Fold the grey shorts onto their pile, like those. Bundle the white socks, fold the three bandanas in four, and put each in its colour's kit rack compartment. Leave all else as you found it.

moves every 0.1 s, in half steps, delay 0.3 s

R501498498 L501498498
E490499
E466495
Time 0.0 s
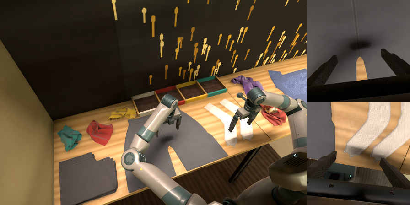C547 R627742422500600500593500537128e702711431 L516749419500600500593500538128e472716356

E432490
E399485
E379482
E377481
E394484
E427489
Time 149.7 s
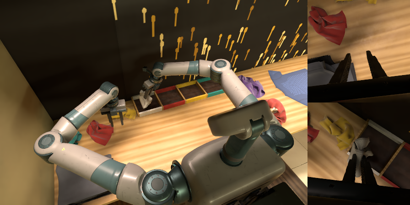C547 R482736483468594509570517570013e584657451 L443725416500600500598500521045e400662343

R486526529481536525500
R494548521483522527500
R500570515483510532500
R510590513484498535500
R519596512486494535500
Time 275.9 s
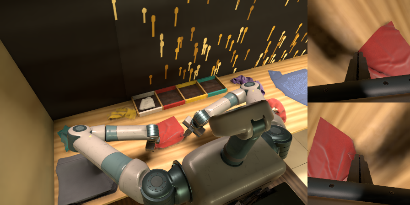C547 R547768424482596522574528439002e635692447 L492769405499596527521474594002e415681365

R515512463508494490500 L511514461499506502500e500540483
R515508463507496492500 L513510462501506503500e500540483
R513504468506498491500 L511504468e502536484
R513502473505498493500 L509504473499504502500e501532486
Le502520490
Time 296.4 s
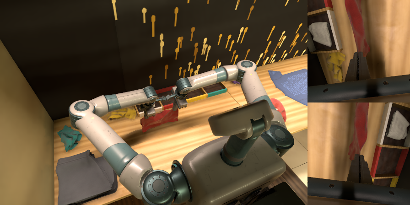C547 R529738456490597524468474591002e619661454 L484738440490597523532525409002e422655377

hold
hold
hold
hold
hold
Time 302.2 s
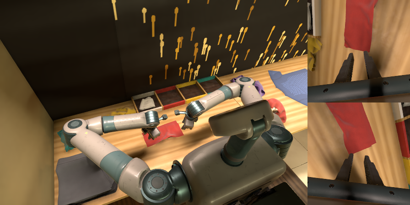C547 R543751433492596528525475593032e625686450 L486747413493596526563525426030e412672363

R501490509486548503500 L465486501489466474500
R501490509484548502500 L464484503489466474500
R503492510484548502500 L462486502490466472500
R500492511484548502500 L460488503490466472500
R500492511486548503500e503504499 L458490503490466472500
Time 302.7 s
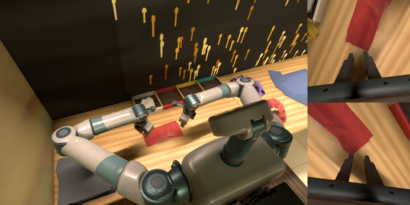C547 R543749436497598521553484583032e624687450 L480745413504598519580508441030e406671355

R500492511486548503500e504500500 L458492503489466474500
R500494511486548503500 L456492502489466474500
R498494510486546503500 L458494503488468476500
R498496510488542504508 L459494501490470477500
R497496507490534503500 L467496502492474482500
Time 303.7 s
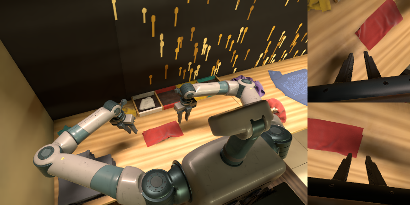C547 R542747440501600502592499540040e626689450 L464742415530594513594472481030e398673335

R503498499
L501498498
hold
hold
hold
hold
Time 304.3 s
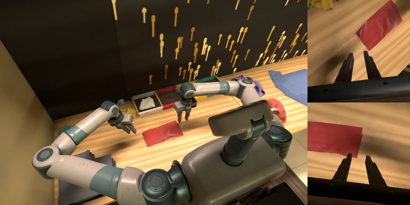C547 R542748440500600501593500536040e626689449 L463742415532594513594470483030e397673333

L504498500
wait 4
R487500495
R471502491
R447510487
R431516485
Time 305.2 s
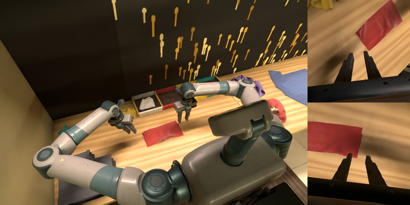C547 R543748440500600501593499536040e626689449 L464742415532594513594470483030e397673334

R419524482
R414532478500502500500
R417538475
R422544475499502502504
R430550476
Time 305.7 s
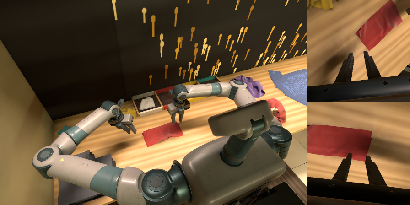C547 R531750438501600500593499536040e616691450 L464742415532594513594470483030e397673334

R438556477
R450562484e450530484
R460562488
R471556493
R480546492
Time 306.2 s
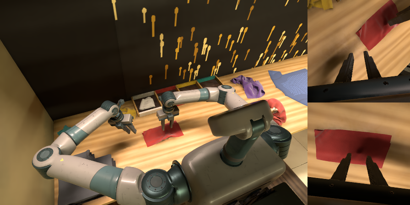C547 R516760433501600500594500535044e600697447 L464742415532594513594470483030e397673334

R489530496
hold
R501506498502500501500
hold
hold
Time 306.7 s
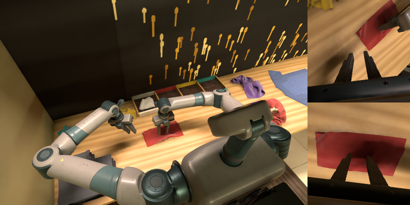C547 R511770432500600500594500535044e595702445 L464742415532594513594470483030e397673334

R503498499
hold
hold
R504496500
hold
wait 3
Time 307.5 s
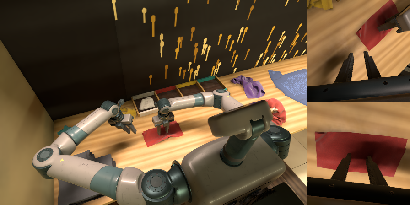C547 R511770432500600501593500535044e595703445 L464742415532594513594470483030e397673334

R503504499
R503512499
R503520499
R501524498
R501522498
R501518498
R503512499
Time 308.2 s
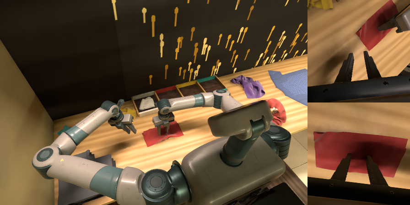C547 R511772432500600500594500535044e595704444 L464742415532594513594470483030e397673334

R503512499
R503510499 L503498499
R503508499
R503506499500500500495
hold
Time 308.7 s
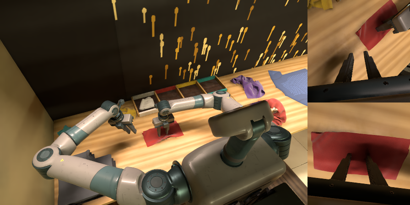C547 R511774432500600501594500535044e595705444 L464742415532594513594470483030e397673334

hold
hold
R503504499
hold
R504506500500500500495
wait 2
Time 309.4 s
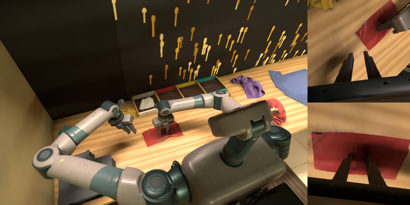C547 R510774432500600501593500536039e595705444 L464742415532594513594470483030e397673334

hold
R504504500500500500496
hold
R504506500
hold
R503506499500500500495
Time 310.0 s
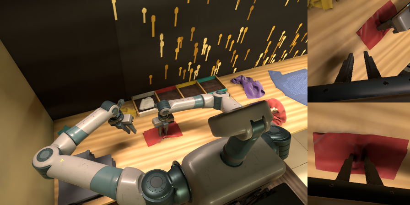C547 R510774432500600500593500536031e595705444 L464742414532594513594470483030e397673334

hold
hold
hold
R504506500500500500495
hold
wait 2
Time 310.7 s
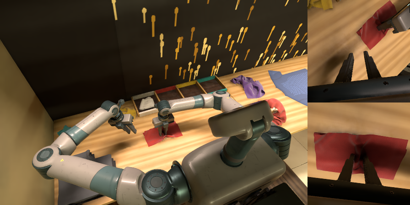C547 R510774432500600500593500536026e595705444 L464742415532594513594470483030e397673334

R504504500500502500495
R504506500
hold
R503506497500500500500
R503506497500500500495
hold
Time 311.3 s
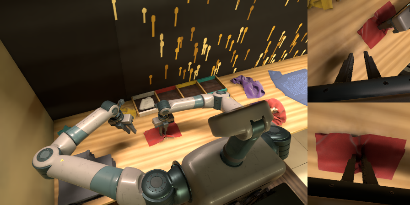C547 R511774432500600500594500535017e595705444 L464742415532594513594470483030e397673334

hold
hold
R504506500500500500496
hold
hold
hold
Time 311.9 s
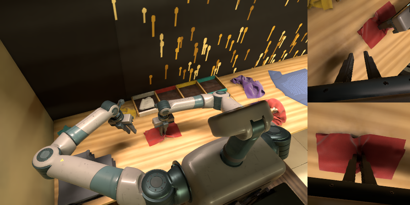C547 R510774432500600500594500535010e595705444 L464742415532594513594470483030e397673334

R504506500500500500495
R504506500500500500495
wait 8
R503496499
R504492500
R503482499
R503470499
R503458499
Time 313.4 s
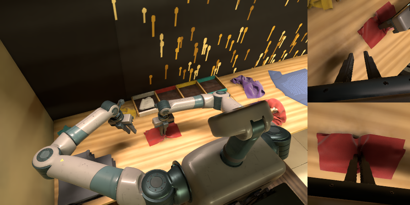C547 R510774432500600500594500535008e595705444 L464742415532594513594470483030e397673334

R503456499
R503460499
R503470499
R501480498
hold
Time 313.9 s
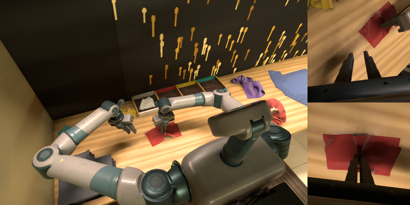C547 R511768432500600500594500535006e595703445 L464742415532594513594470483030e397673334

hold
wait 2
L506500502496496499500
L506502507490490498500
L509506514484484496500
L511510520479478494506
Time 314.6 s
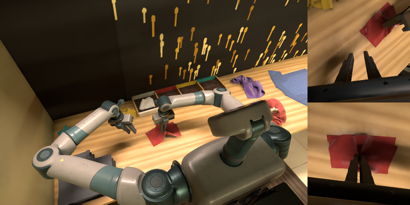C547 R510765432500600500594500535006e594701445 L464742415532594513594470483030e397673334

L514512525473474491500
L517514526468470489500
L517514528466468488500
L516516530466468488504
L515514532466468488500
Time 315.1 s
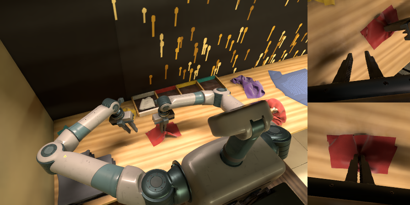C547 R510765432500600500594500535006e594701445 L465744418535594505594465499036e400674342

L515514532468468489500
L515514532465468490500
L516514530465466490505
L516516530465466490500
L518516531468466489500
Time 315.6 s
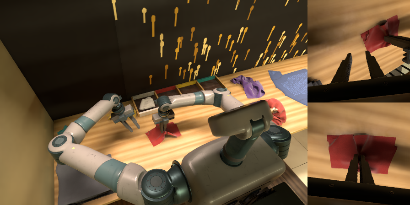C547 R510765432500600500594500535006e594701445 L468747424542590493588461525040e405677351

L518516531468468489500e537518552
L518516531468468489505
L515516532466468488500
L515516532466468488500
L515514532466466488500
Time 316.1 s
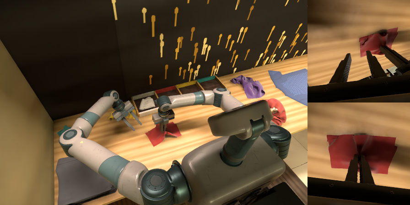C547 R510765432500600500594500535006e594701445 L470750430552584483577464553045e411681360

R503498499 L516514530466466488505
L519514529466466488500
L516514530466468488500
L516514530467468491500
L516514530467468491500
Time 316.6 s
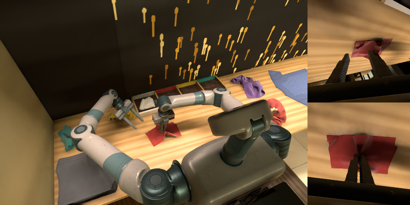C547 R510765432500600500594500535006e594701445 L473753436563574476560474576055e419685369

L515514527469470492500
L514512525471472491505
L511510520475476492500
L512508513481482494500
L508502507489488496500
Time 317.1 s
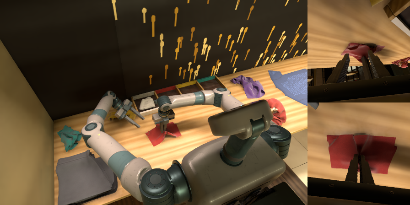C547 R510765432500600500594500535006e594701445 L476756443573564475540490591055e427691376

hold
hold
L503498499
hold
hold
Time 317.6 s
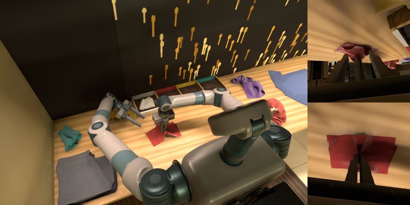C547 R511765432500600500594500535006e594701445 L477758446579557477529500596060e432695380

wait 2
R503492499
R503486497
R503474499
R501466498
R501460498
R501460498
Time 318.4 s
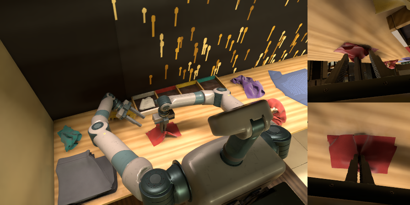C547 R511764432500600500594500535006e594700446 L477758446579557477528500596060e432695380

R501464496
R503470499
R503480499
hold
hold
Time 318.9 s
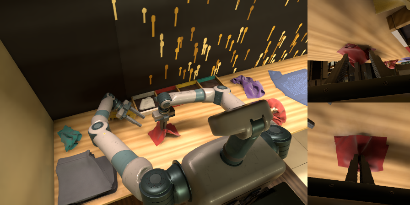C547 R511758432500600500594500535006e594697447 L477758446579557477528500596060e432695380

hold
R501482498500498500500 L497490497500498504500
R501464498500496500500 L491482496501498509495
R503438499500494500500 L481470499503496514500e473464487
R504420501500492500500e494446515 L472462500505496519495
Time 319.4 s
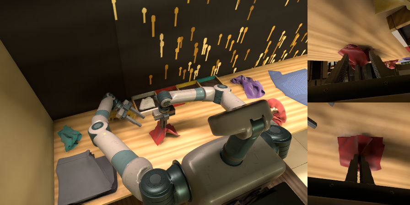C547 R511756432500600500594500535006e594696447 L477758446579557477528500596060e432695380

R507412509501492498500e498422521 L468456500506494522500
R509416514501488498500e500410522 L468456500507492525500
R511432522503480499500 L473460498506492522500
R510448528504470500500 L478466500504492517500
R514462536506464500500 L485470500502492512500
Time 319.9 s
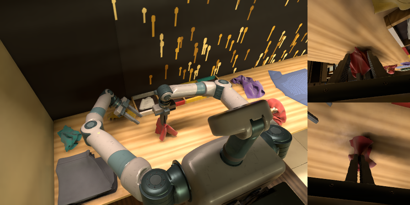C547 R511742433500600501592500540006e593685450 L472752446572567481525501597050e424686375

R516470545507460499500 L487474499501490509496
R519474555509460499500 L490476498501490509500
R522476563509458499500 L490478498503490510500
R524478568509458499500 L490478498503492510500
R528480576509458499500 L492480499503492510500
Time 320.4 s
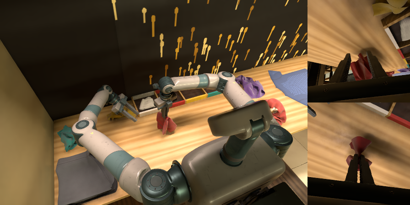C547 R513734440500600504582498557006e595677452 L468747446566574486519501598046e420680372

R528484580511460500500 L492480499501492509500
R529488585511460500500 L494482498501492509496
R530490587511460500500 L496482499501492509500
R528490587510458502500 L497482497501492509500
R528490587511458500500 L499482497501490507500
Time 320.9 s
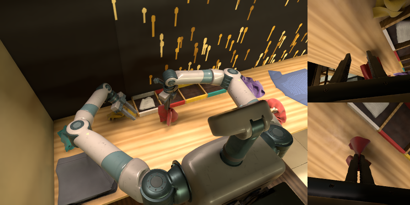C547 R517731454499600510563493578006e602673453 L466743446562578491513501599044e416676368

R521492586511458500500 L498484499501490507500
R520494585512460498500 L501486498501492507500
R515498586512460496500e513488501 L500486500501494507500
R513502585515460495500e508486501 L501486498501494507500
R513502587515460495500 L501484498500494506500e500482504
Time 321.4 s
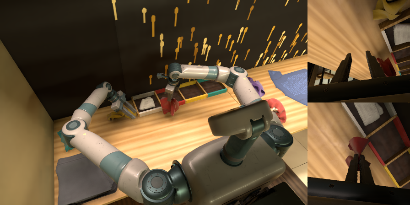C547 R522729471495599515538488592006e610670454 L465740446558581495507501600042e413673366

R510504588517462494500 L499486497500494506500
R509502590517462494500 L501486498500494504500
R508504594517462494500 L500486500500494504500
R507506595516462493500 L501488498500496504500
R504508598517460494500 L501488496500496506500
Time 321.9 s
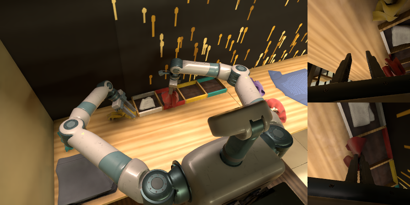C547 R524730488493597522512479597006e612668454 L465738446555584498503500600042e412669365

R502512598517462494500 L501488496500496506500
R501514593517464496490 L503488497500496506500
R499512588515466495500 L503488497500496504493
R497510572512472496500 L503492499500496504500
R497508557510478497500 L501494498501496503500
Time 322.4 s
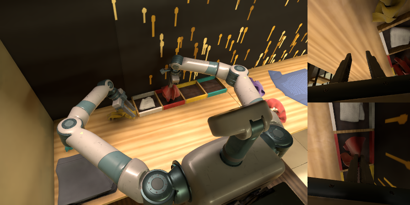C547 R525732510490595531483468593002e610668454 L465736446551586500500501600042e411666364

R497504533
R500500517504494500500
hold
hold
hold
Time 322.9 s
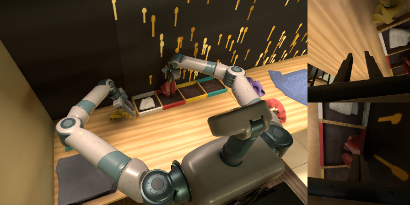C547 R524734520488593534470463588002e607670454 L465735446550587501497500600035e411665363

hold
hold
hold
hold
R501498496
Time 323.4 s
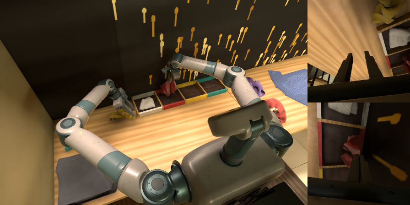C547 R524734521487593535469463588002e607670454 L465735446550587501497500600035e411665363

hold
hold
hold
hold
hold
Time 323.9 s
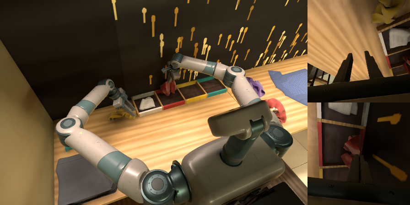C547 R524734521487593535469463588002e607670454 L465735446550587501497500600035e411665363

hold
hold
hold
hold
hold
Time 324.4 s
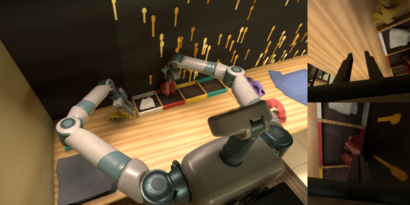C547 R524734521488593535469463588002e607670454 L465735446550587501497500600035e411665363

hold
hold
hold
R499504502502500501500
R499510508504500501500
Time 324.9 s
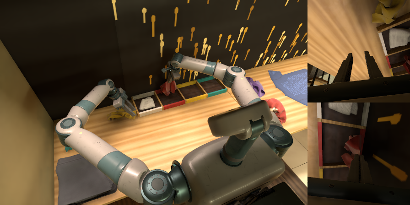C547 R524734521488593535469463588002e607670454 L465735446550587501497500600035e411665363

R496522516506498502500e486510499
R497530518507498503500 L503498499
R495538517509498504500
R497544512511500504500
R499548502513500505500
R503548493515500506500
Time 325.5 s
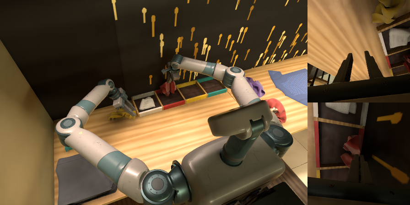C547 R524737523487592537469461587002e606671454 L465735446550587501497500600035e411665363

R509550482515500506500
R515548474515500506500
R515546467513500505500
R514546465511500504500
R513544462
